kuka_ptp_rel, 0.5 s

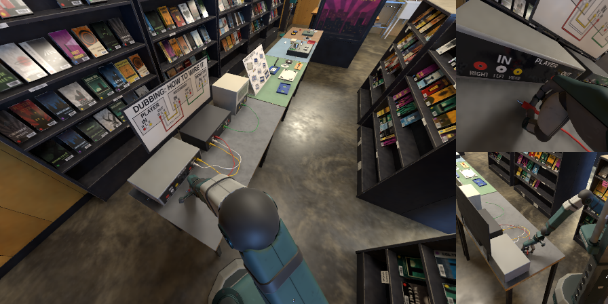R joints -92 49 99 -6 17, 9 623 5, -18 4 -98, 20 98 0, 1, tips 17 34 106, 19 56 108, 7 44 66. Torso joints 665. Base. Head 57 51. Camera -19 237 750, 34 52 -78, 84 -54 0

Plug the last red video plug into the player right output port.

PTP_REL {A1 -0.10, A2 -2.49, A3 0.91, A4 1.16, A5 -0.10}
GRIP(0.0)
SET_middle({middle_x 0.0, middle_y 1.0, middle_z -1.6})
